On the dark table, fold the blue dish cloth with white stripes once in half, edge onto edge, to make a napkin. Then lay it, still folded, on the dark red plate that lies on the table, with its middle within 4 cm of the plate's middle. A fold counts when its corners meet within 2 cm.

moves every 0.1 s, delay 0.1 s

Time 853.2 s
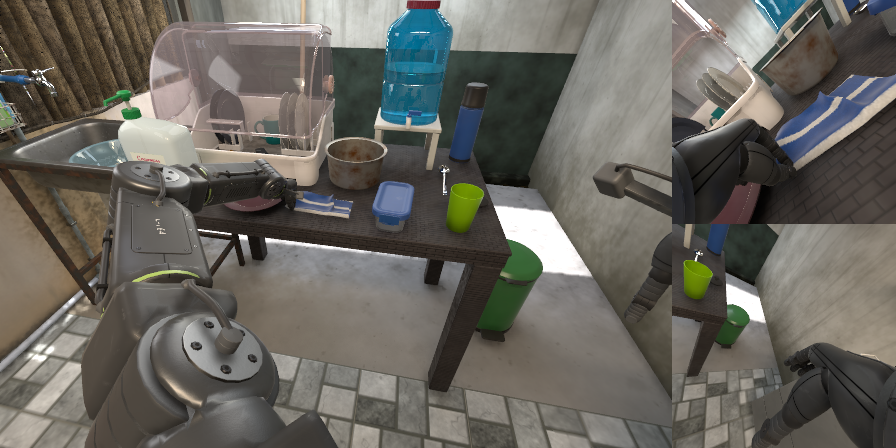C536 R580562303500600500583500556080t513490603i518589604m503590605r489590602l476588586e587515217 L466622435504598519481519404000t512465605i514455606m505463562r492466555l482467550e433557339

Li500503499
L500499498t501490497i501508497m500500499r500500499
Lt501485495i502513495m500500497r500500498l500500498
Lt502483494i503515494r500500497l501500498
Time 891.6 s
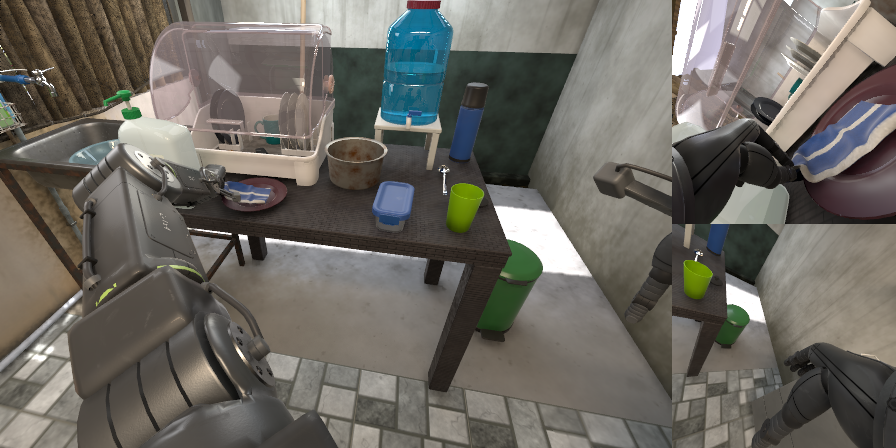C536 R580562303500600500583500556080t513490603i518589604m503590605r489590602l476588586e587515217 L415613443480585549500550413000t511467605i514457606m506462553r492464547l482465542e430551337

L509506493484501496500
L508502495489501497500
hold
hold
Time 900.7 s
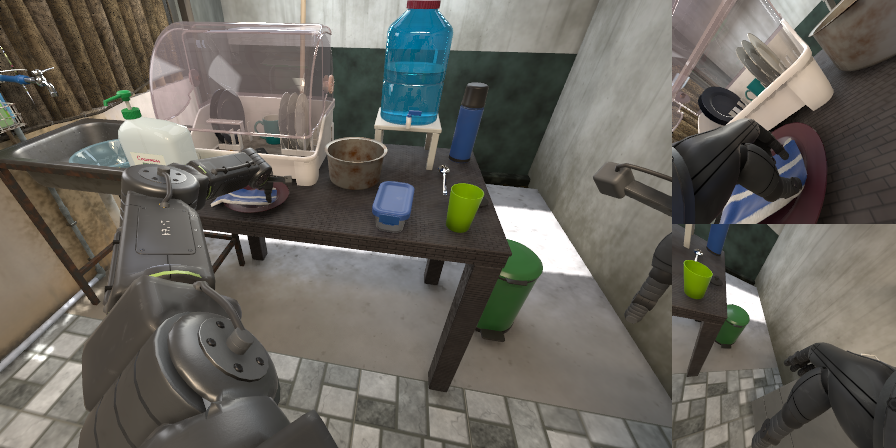C536 R580562303500600500583500556080t513490603i518589604m503590605r489590602l476588586e587515217 L450617442497598521510521403016t512480605i513441605m505463563r492466555l482467550e435558340

L502483499501500500500
L496479509504500500500
L492480518507500500500
L492487517507500500500
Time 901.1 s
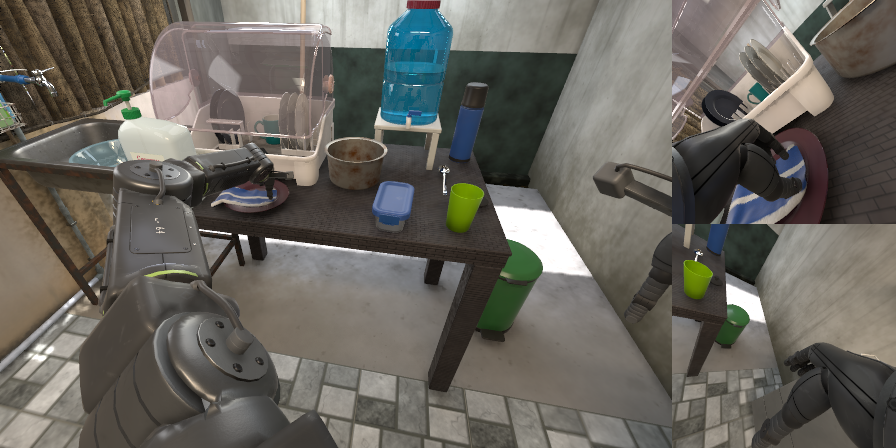C536 R580562303500600500583500556080t513490603i518589604m503590605r489590602l476588586e587515217 L451614442497598521510521403016t512481605i513441605m505463563r492466555l482467550e434556339

hold
L498497503
hold
hold
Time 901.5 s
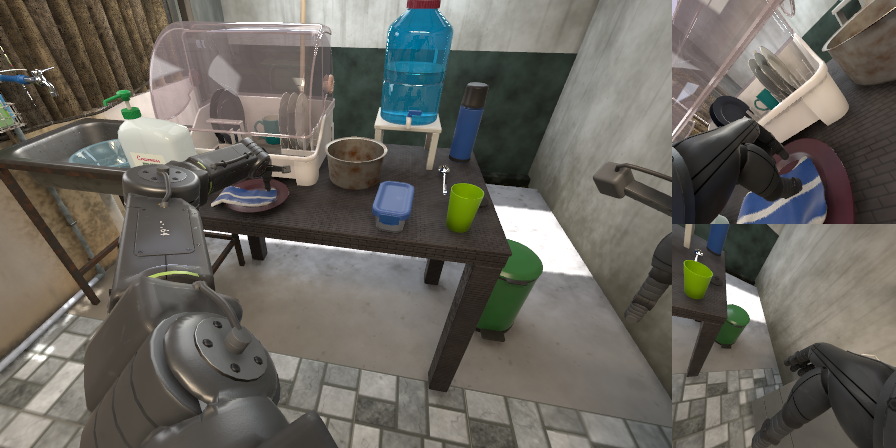C536 R580562303500600500583500556080t513490603i518589604m503590605r489590602l476588586e587515217 L449610447498596527510527404016t512481605i513441605m505463563r492466555l482467550e436558340

hold
L500502498496502505500
L499507497491504510500t500501500i500499500
L499511495487506514500
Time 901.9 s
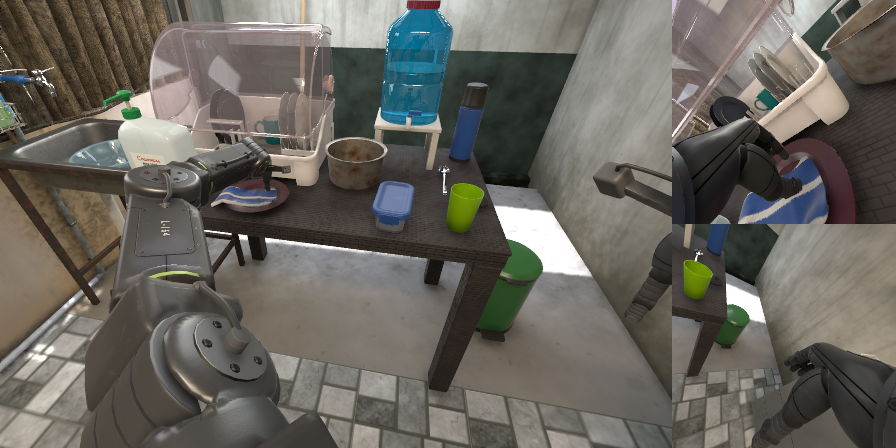C536 R580562303500600500583500556080t513490603i518589604m503590605r489590602l476588586e587515217 L448610447497596527509527404016t512481605i513441605m505463563r492466555l482467550e436559341

L499513494485506516500i500499500
L499513494485506516500
L499513494486506516500
L499514495490504511500
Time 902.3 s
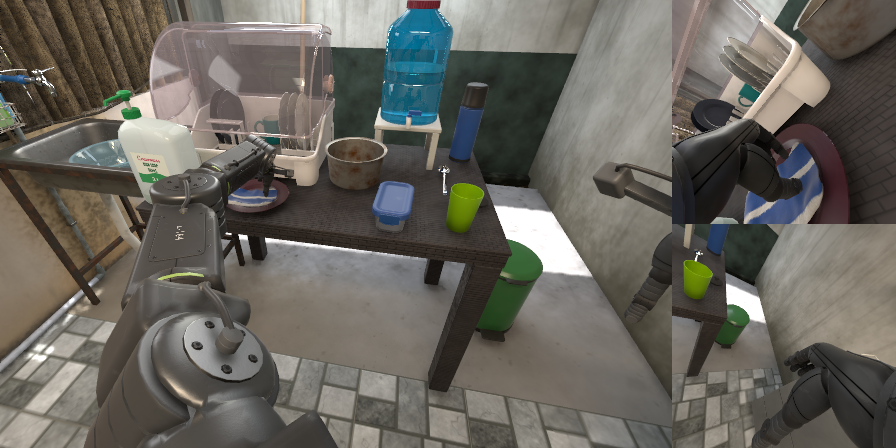C536 R580562303500600500583500556080t513490603i518589604m503590605r489590602l476588586e587515217 L447615446480597511499511401017t512482605i513440605m505463563r492466555l482467550e443563343

L498516496
L498515497
L498512498
L500507498500500501500
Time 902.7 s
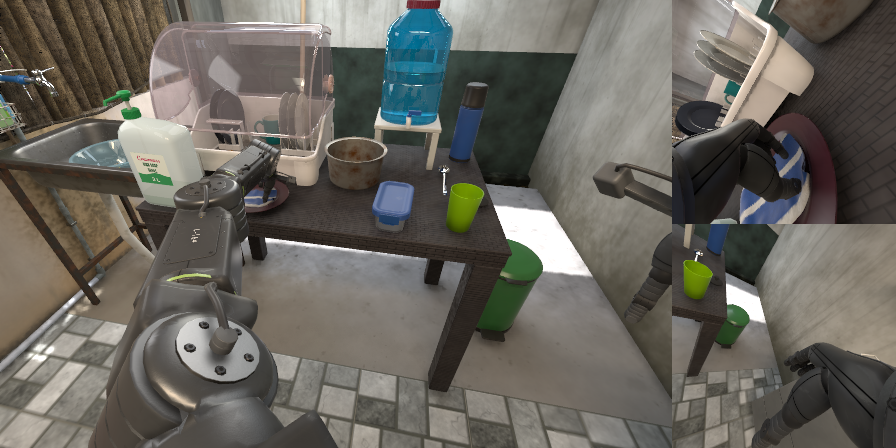C536 R580562303500600500583500556080t513490603i518589604m503590605r489590602l476588586e587515217 L447620445473596505495504400017t512482605i513440605m505463563r492466555l482467550e450567345

L500502498
Lt501501500
Lt502498500
Lt502499500i500502500
Lt502497500i500503500
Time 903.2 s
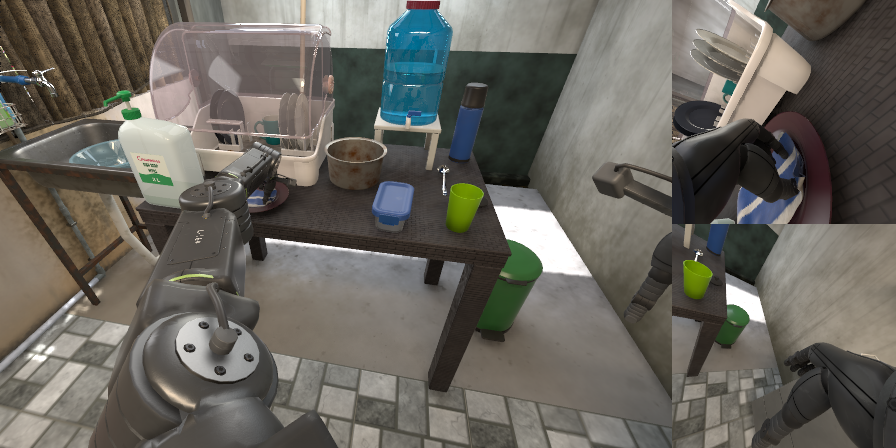C536 R580562303500600500583500556080t513490603i518589604m503590605r489590602l476588586e587515218 L447621445472596505495503400017t511481605i513440605m505463563r492466555l482467550e451568346

Lt502496499i500503499
Lt502491498i501507498m500500498r500500498l500500499
Lt502487497i501511497m500500497l500500498
Lr500500497
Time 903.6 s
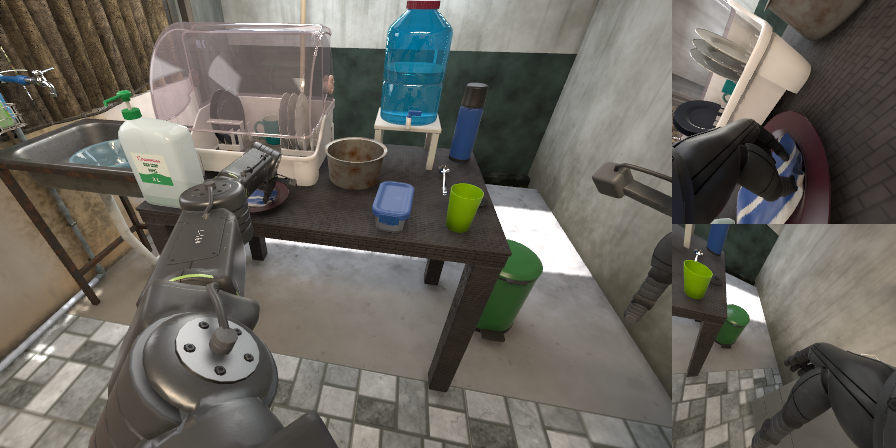C536 R580562303500600500583500556080t513490603i518589604m503590605r489590602l476588586e587515218 L447621445472596505495503400008t512475603i514446604m506463562r492466554l482467549e452568346

Lm500500497l501500498
Lt501496499i500503499r500500498l501500498
Li500503500m500500497r500500498
Lt501497500r500500498l500500498
Lm500500497r500500498
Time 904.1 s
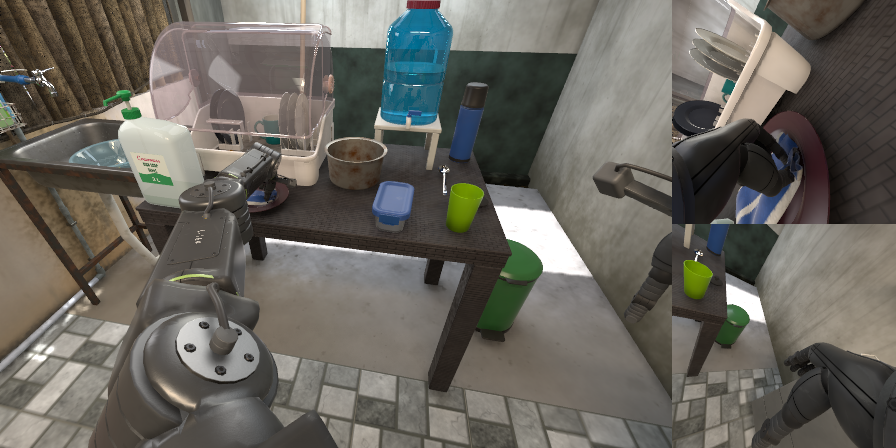C536 R580562303500600500583500556080t513490603i518589604m503590605r489590602l476588586e587515217 L447621445472596505495504400000t513467602i514453603m506463558r492466552l483467546e451568346

Lt500499500i500501500r500500498l500500498
Lt500500501i500500501m500500498r500499498
Lt500502501i500499501l500499499
L500497498501500499500t500498500i500503500m500500501r500499500l500499500
L499494498503501498500t501493498i501507498m500499500r499499500
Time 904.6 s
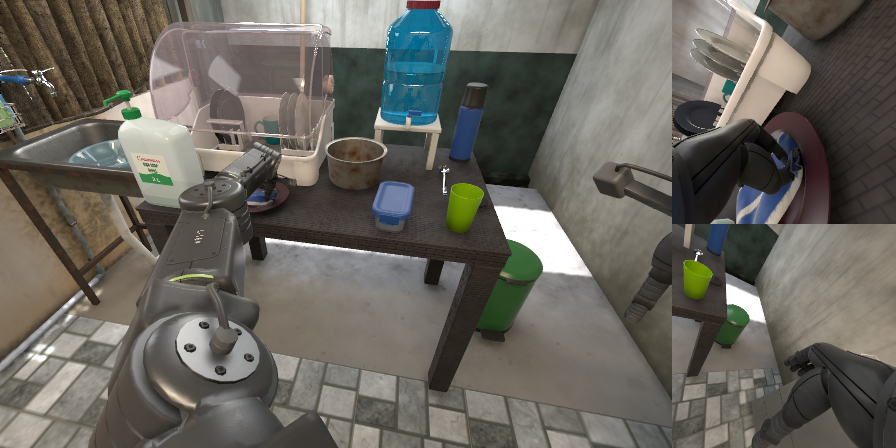C536 R580562303500600500583500556080t513490603i518589604m503590605r489590602l476588586e587515218 L447621445472596505495504400000t513467603i514453604m506463554r492466549l482466544e451568346

L499488498507502496500i501507497m500499499r499499499l500499500
L499480497511503494500t501492497i501507497l500499499
L501474497515503491500m500500499
L505470497517504489500m500500499r500499499
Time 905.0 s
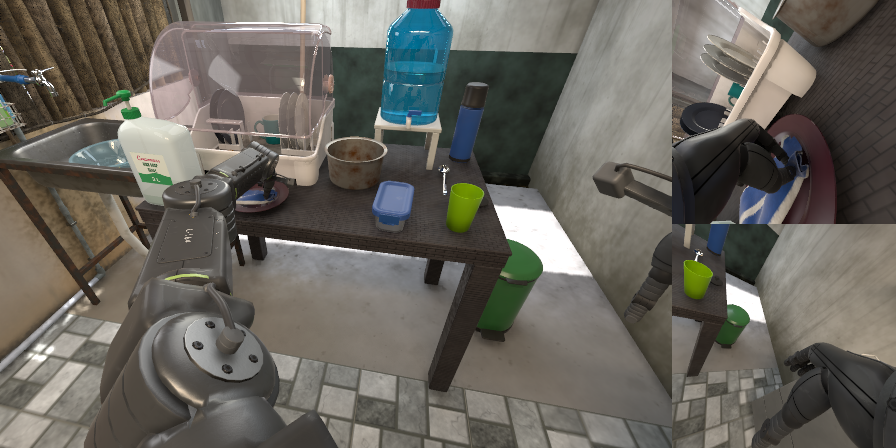C536 R580562303500600500583500556080t513490603i518589604m503590605r489590602l476588586e587515217 L446618445476596511494510401000t513466603i514454604m506462554r491465548l482465544e444565343

L512473500516504488500
L521481503513503489500t501493498
L527491506508502492500
L529499507
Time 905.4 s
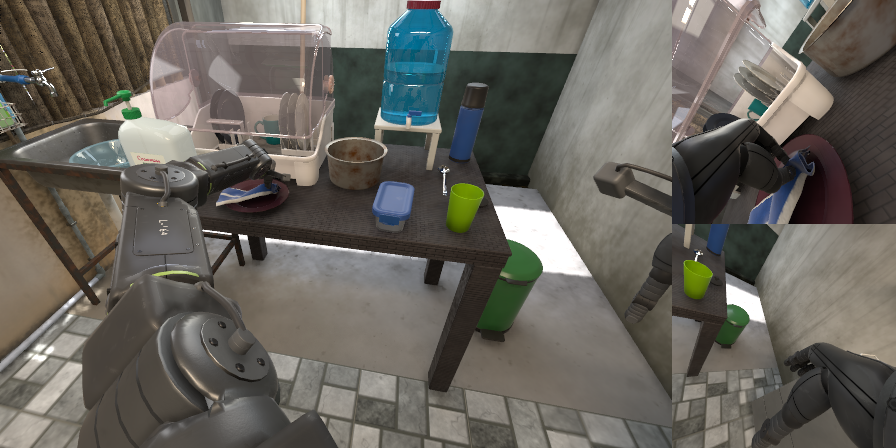C536 R580562303500600500583500556080t513490603i518589604m503590605r489590602l476588586e587515218 L450610446487595529493528404000t513466603i514454604m506462553r491464547l482465543e435558340

L523505504498500500500
L515512499493499504500
L506515495488498507500
L501517491485497509500
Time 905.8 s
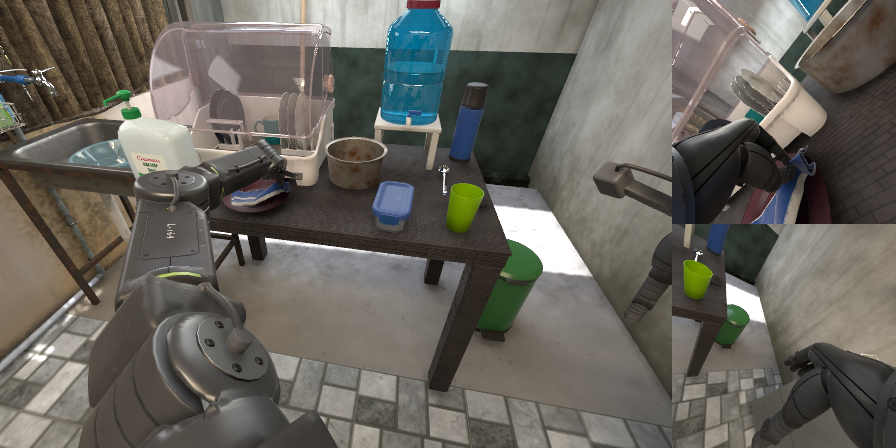C536 R580562303500600500583500556080t513490603i518589604m503590605r489590602l476588586e587515217 L458611448489595529493528404000t513466603i514453604m506462553r491464547l482465543e439562342

L499514491486498508500
L499509493
hold
hold
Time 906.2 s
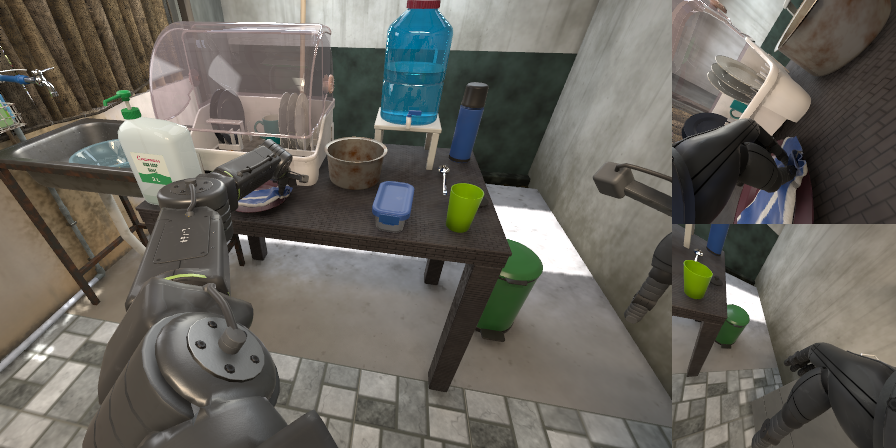C536 R580562303500600500583500556080t513490603i518589604m503590605r489590602l476588586e587515217 L458617446481597514493513401000t513466603i514453604m506462553r491464547l482465543e445566344

hold
L500499500
L501499501t501497499i501505499m500500501r500501501l500501501
L500499500t500504500i500498500m500500504r500502505l500501503
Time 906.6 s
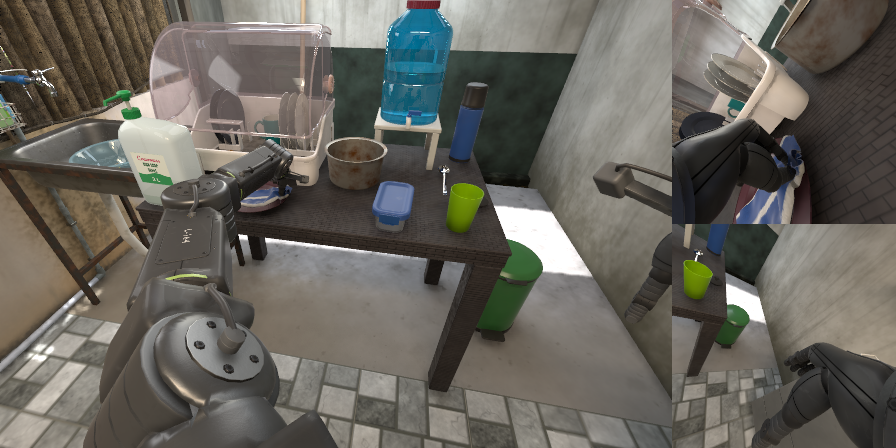C536 R580562303500600500583500556080t513490603i518589604m503590605r489590602l476588586e587515217 L458617446480597513493512401000t513466603i514453604m506462553r491464547l482465543e446566344

L500498496t500508501i499495501m500503507r500501505l501503505
L499498493t500512501i499489501m499501507r500501503l501502505
L499498492t500507501i499494501r500500502
L499498492t500509501i500493500m500500502r500500502
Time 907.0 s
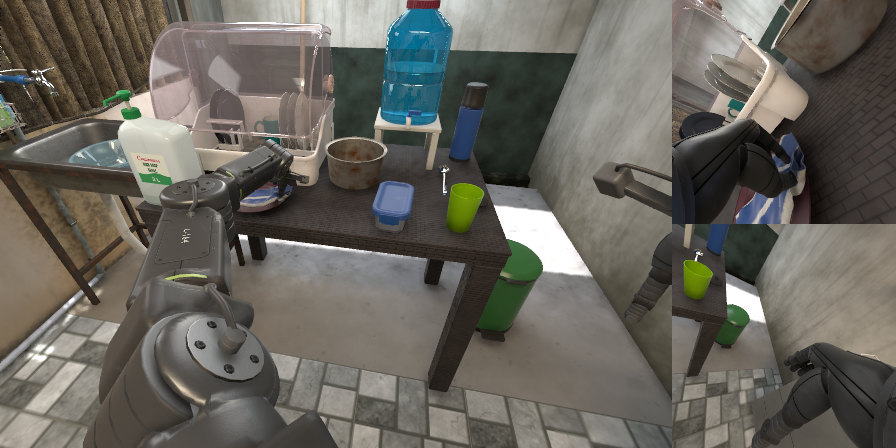C536 R580562303500600500583500556080t513490603i518589604m503590605r489590602l476588586e587515217 L458617445480597513493512401004t513473604i513448605m506464560r491466552l482467548e445566344

L500498492t500505501i500498500m500500502l500500501
L500498492t500509500i500495500m500500501r500500502
L500497492t500508500
L499490493
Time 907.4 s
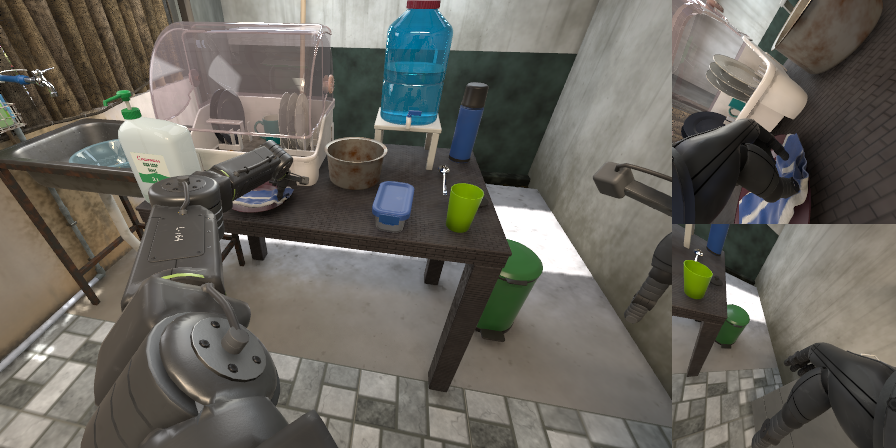C536 R580562303500600500583500556080t513490603i518589604m503590605r489590602l476588586e587515217 L458617443480597514493512401016t512481604i513441605m505464562r491466555l482468550e442564343

L496481494t501504500
L486474492500500496500t500499500
L474470489500500492500t500497500
L465469486501500489500t500496500
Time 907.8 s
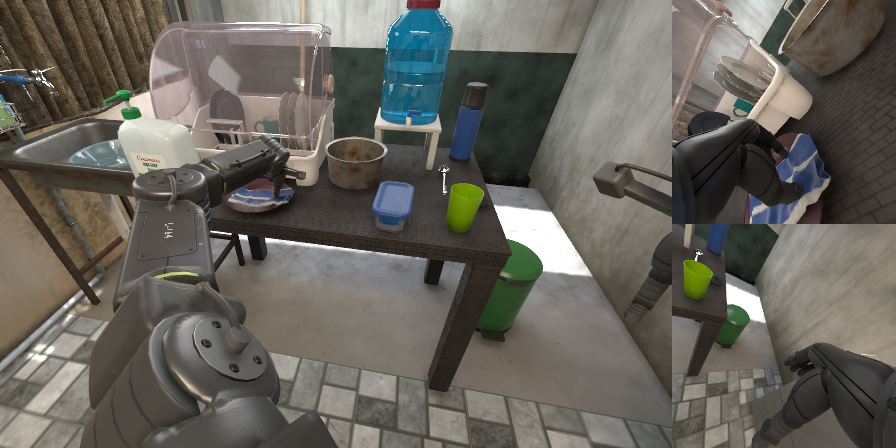C536 R580562303500600500583500556080t513490603i518589604m503590605r489590602l476588586e587515217 L455611441482597514494513401021t513485604i513439605m505463562r491466555l482468550e439561342

L463470486501500488500e471471483
L472477489
hold
hold
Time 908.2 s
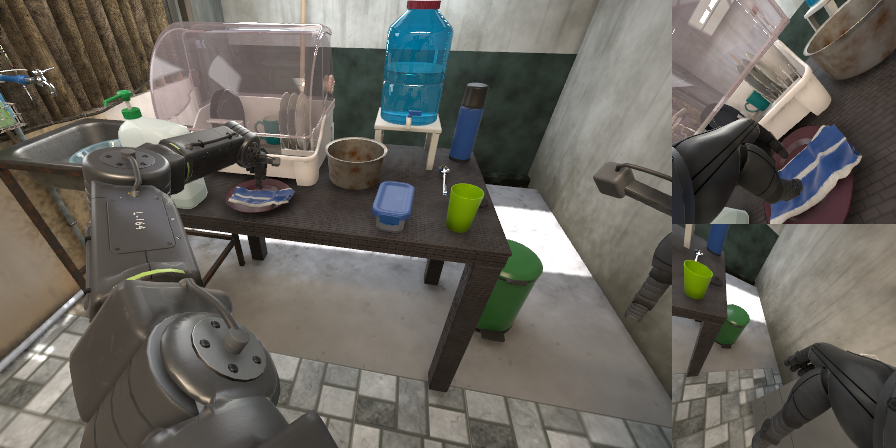C536 R580561303500600500583500556080t513490603i518589604m503590605r489590602l476588586e587515218 L446603438493599515495514401018t513482604i513439605m505463562r491466555l482468550e430551337

hold
hold
hold
hold
L493505507507497501500
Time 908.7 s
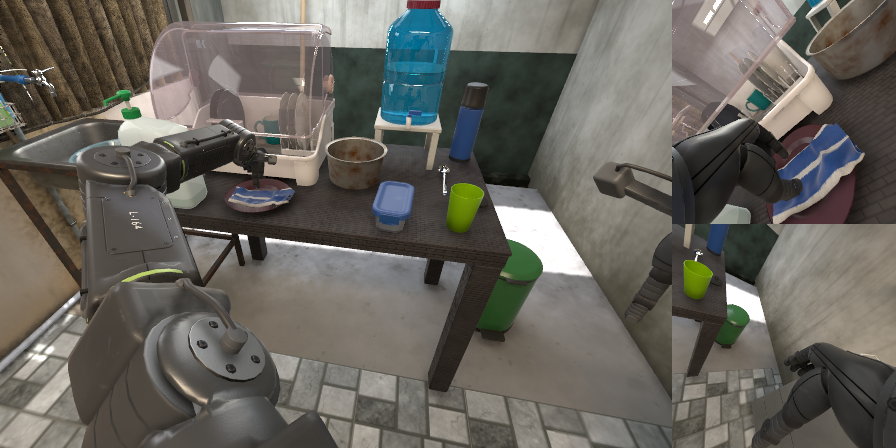C536 R580562303500600500583500556080t513490603i518589604m503590605r489590602l476588586e587515217 L445602437493599514495514401018t513482604i513439605m505463562r491466555l482468550e428550336

L486513515513494502500t500496499i500505499m500500499
L480519521518492502500t500499500i500501500m500499500
L479522523520492503500t500497500i500503500m500500499
L479521524521492503500t500500501i500499501m500500501
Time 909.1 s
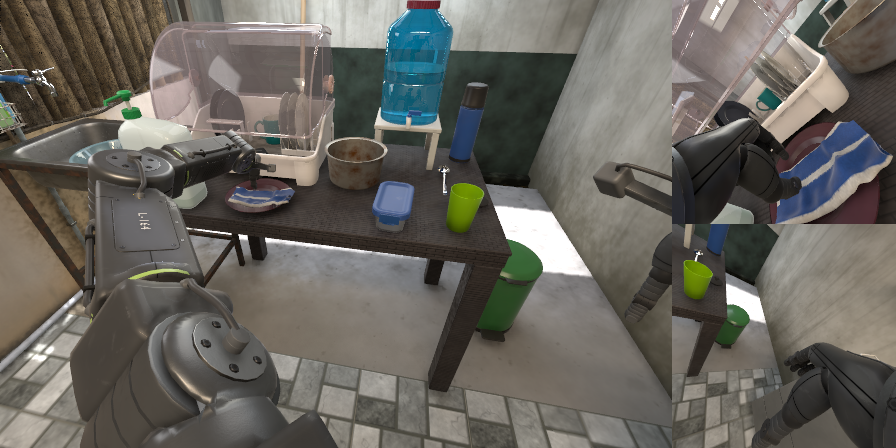C536 R580562303500600500583500556080t513490603i518589604m503590605r489590602l476588586e587515218 L441605442491597524500524403015t513480604i513442605m505463562r491466555l482468550e430552337

L480522523520493503500t500497500i500503500m500501500
L484523518515495502500t500501500i500499500m500500501
L488524511
L493520505
